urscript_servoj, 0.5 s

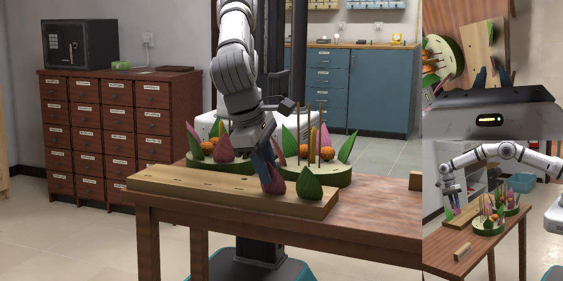R joints -22 60 52 18 82 -70, 655 320 78, -33 20 -92, 94 -1 -34, 28. Torso joints 455. Base. Camera 1622 672 388, -87 -43 -23, -44 90 -1
servoj([-0.3900, 1.0553, 0.9066, 0.3217, 1.4324, -1.2239])
rq_move(190)
set_torso([0.455])
set_base([0.000, 0.000, 0.0000])

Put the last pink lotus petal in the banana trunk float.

servoj([-0.3977, 1.0599, 0.9483, 0.3259, 1.3854, -1.2321])
